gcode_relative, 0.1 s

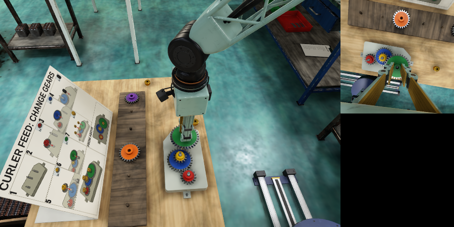R 737 -413 104, 0 0 -100, 4 -100 0, 26. Base. Camera 808 -12 719, -3 -62 -78, -100 6 -1

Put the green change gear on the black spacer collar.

G91 G1 X0.0 Y0.0 Z-1.3 A0.0 B0.0 C0.0 S17.8
